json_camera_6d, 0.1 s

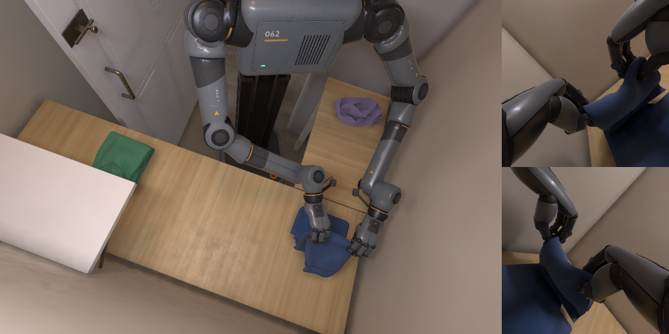R 234 242 955, -5 76 65, 22 64 -73, 4, tips 19 40 122, 25 60 125, 6 59 124, -13 55 121. L 356 281 950, -24 70 68, 33 -60 73, 1, tips 16 -44 121, 25 -62 125, 6 -61 124, -13 -55 121. Base. Camera 1887, 8 -33 -94
{"right": {"position": [0.234, 0.242, 0.955], "rotation": [0.974, -0.106, 0.198, 0.219, 0.645, -0.732], "gripper": 0.004, "thumb": [0.019, 0.040, 0.122], "index": [0.025, 0.060, 0.125], "middle": [0.006, 0.059, 0.124], "ring": [-0.013, 0.055, 0.121]}, "left": {"position": [0.356, 0.281, 0.950], "rotation": [-0.914, -0.396, 0.087, 0.329, -0.600, 0.730], "gripper": 0.001, "thumb": [0.016, -0.044, 0.121], "index": [0.025, -0.062, 0.125], "middle": [0.006, -0.061, 0.124], "ring": [-0.013, -0.055, 0.121]}, "base": [0.000, 0.000, 0.000]}

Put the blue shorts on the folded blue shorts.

{"right": {"position": [0.236, 0.233, 0.971], "rotation": [0.975, -0.095, 0.202, 0.215, 0.642, -0.736], "gripper": 0.000, "thumb": [0.020, 0.059, 0.113], "index": [0.024, 0.045, 0.119], "middle": [0.006, 0.053, 0.121], "ring": [-0.013, 0.055, 0.121]}, "left": {"position": [0.359, 0.272, 0.967], "rotation": [-0.915, -0.394, 0.091, 0.328, -0.591, 0.737], "gripper": 0.000, "thumb": [0.020, -0.060, 0.114], "index": [0.024, -0.046, 0.119], "middle": [0.006, -0.056, 0.122], "ring": [-0.013, -0.056, 0.121]}, "base": [0.000, 0.000, 0.000]}
